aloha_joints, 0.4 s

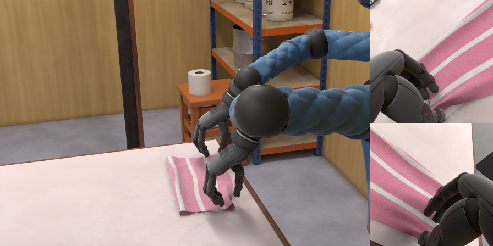R joints 103 2 -98 83 -117 55 -129, 578 133 805, 0 0 -100, 76 65 0, 24, tips 17 27 124, 25 67 125, 6 67 124, -14 67 121. L joints -34 114 34 144 60 -80 117, 422 329 807, -11 -9 -99, -75 -64 14, 25, tips 17 -26 123, 25 -67 124, 6 -68 124, -14 -68 121. Torso joints 205. Camera -165 1347 1472, 52 -76 -38, -83 -55 -4
[-0.590, 1.982, 0.597, 2.507, 1.050, -1.401, 2.050, 0.26, 0.017, -0.026, 0.123, 0.025, -0.067, 0.124, 0.006, -0.068, 0.124, -0.014, -0.068, 0.121, 1.801, 0.042, -1.716, 1.446, -2.041, 0.963, -2.251, 0.25, 0.017, 0.027, 0.124, 0.025, 0.067, 0.125, 0.006, 0.067, 0.124, -0.014, 0.067, 0.121, 0.205]

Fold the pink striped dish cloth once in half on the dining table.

[-0.560, 1.977, 0.606, 2.507, 1.085, -1.413, 2.029, 0.45, 0.017, -0.017, 0.123, 0.026, -0.077, 0.124, 0.006, -0.077, 0.124, -0.015, -0.077, 0.121, 1.816, 0.044, -1.705, 1.450, -2.024, 0.975, -2.259, 0.46, 0.017, 0.017, 0.124, 0.026, 0.076, 0.125, 0.006, 0.076, 0.124, -0.015, 0.076, 0.121, 0.205]
